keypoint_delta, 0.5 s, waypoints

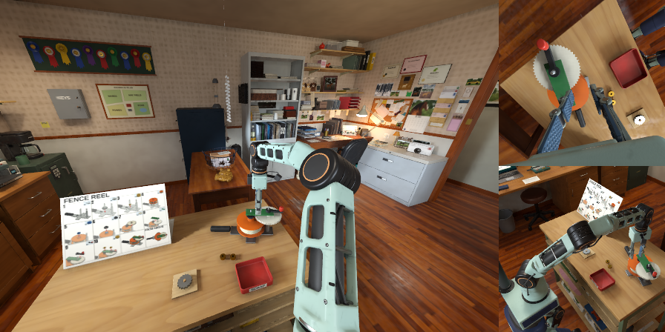R 41 480 639, -1 100 -1, -1 -1 -100, 41. Camera 683, 0 39 92, 100 0 0

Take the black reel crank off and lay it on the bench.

R553518554502500501502501501
